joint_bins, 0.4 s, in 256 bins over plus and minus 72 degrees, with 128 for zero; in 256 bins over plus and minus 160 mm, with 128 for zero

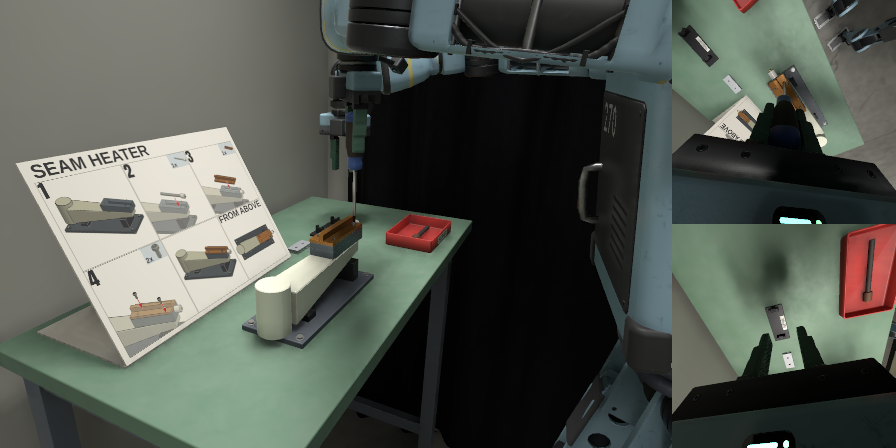R joints 100 36 -105 60 -81 80 -61, 578 -338 1010, 0 0 -100, -99 12 0, 36. L joints 102 -5 -88 65 -86 93 -73, 465 -82 1108, 1 0 -100, -60 80 -1, 29. Torso joints 520. Base. Camera 206 681 1239, 34 -88 -33, -93 -36 1

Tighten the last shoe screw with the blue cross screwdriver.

128 128 128 128 128 128 128 83 127 127 129 126 127 129 43 0 128 128 128 128
